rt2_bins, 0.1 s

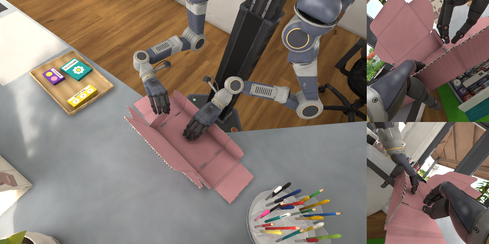R 420 -38 792, 27 63 -73, 28 68 68, 4, tips 15 37 124, 21 56 126, 4 56 125, -13 57 122, -28 59 109. L 375 92 750, 27 -2 -96, -96 7 -27, 96, tips 15 13 123, 21 -106 124, 4 -106 125, -12 -106 121, -28 -103 103. Base. Camera 807 282 1554, -45 -26 -86, -65 75 11

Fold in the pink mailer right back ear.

0 125 118 129 128 128 132 244 128 128 128 128 128 128 128 128 128 128 128 128 128 128 128 128 128 128 128 128 128 19 128 128 128 128 128 128 128 128 128 128 128 128 128 128 128 128 128 128
